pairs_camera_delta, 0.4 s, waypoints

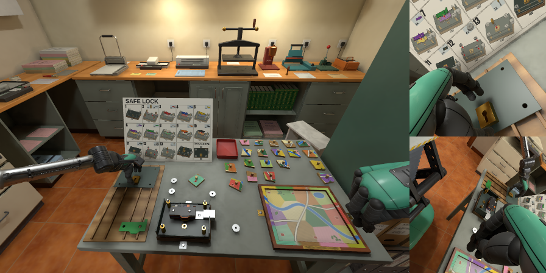R 290 158 312, 1 80 60, -100 -4 7, 0, tips 15 59 118, 22 44 122, 5 40 120, -10 42 57, -21 42 51. L -285 159 699, 1 80 60, 0 60 -80, 50, tips 15 -14 125, 24 -79 126, 6 -80 125, -10 -40 66, -21 -39 59. Base. Head 6 34. Camera 1397, -1 -80 -60

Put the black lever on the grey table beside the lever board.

R: position x=+0 y=+0 z=+0 rotation rx=+0.0 ry=-0.1 rz=-0.1 thumb thumb_x=+2 thumb_y=+5 thumb_z=-3 index index_x=-1 index_y=-3 index_z=-1 middle middle_x=+0 middle_y=+1 middle_z=+0 ring ring_x=+1 ring_y=+1 ring_z=+0 little little_x=+0 little_y=+0 little_z=+0 | L: position x=+39 y=-5 z=-48 rotation rx=-0.3 ry=+0.0 rz=+0.0 grip=+10 thumb thumb_x=+0 thumb_y=+6 thumb_z=+0 index index_x=+0 index_y=-6 index_z=+0 middle middle_x=+0 middle_y=-6 middle_z=+0 little little_x=-1 little_y=+0 little_z=-1 | base forward=+0 left=+0 turn_left=+0.0
